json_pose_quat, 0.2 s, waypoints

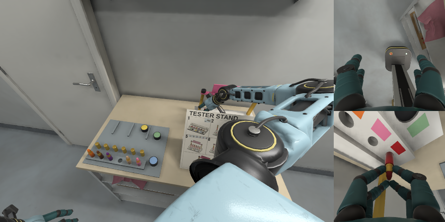R 305 -655 107, 47 -16 -87, 24 97 -5, 10, tips 19 -13 131, 19 13 131, -19 7 130, -19 -7 130. L 383 149 119, 0 0 -100, 0 -100 0, 112, tips 19 66 131, 19 -66 131, -19 -66 131, -19 66 131. Base. Head -50 45. Camera 104 -65 665, 45 -55 -70, -77 -64 0
{"right": {"position": [0.305, -0.655, 0.107], "rotation": [0.253, 0.110, 0.960, -0.053], "gripper": 0.010, "thumb": [0.019, -0.013, 0.131], "index": [0.019, 0.013, 0.131], "middle": [-0.019, 0.007, 0.130], "ring": [-0.019, -0.007, 0.130]}, "left": {"position": [0.383, 0.149, 0.119], "rotation": [0.000, -1.000, 0.000, 0.001], "gripper": 0.112, "thumb": [0.019, 0.066, 0.131], "index": [0.019, -0.066, 0.131], "middle": [-0.019, -0.066, 0.131], "ring": [-0.019, 0.066, 0.131]}, "base": [0.000, 0.000, 0.000], "head": [-0.880, 0.778]}

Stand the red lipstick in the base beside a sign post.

{"right": {"position": [0.305, -0.655, 0.095], "rotation": [0.254, 0.112, 0.959, -0.046], "gripper": 0.000, "thumb": [0.019, -0.009, 0.129], "index": [0.019, 0.006, 0.128], "middle": [-0.019, 0.005, 0.128], "ring": [-0.019, -0.006, 0.130]}, "left": {"rotation": [0.000, -1.000, 0.000, 0.000]}, "base": [0.000, 0.000, -0.001]}
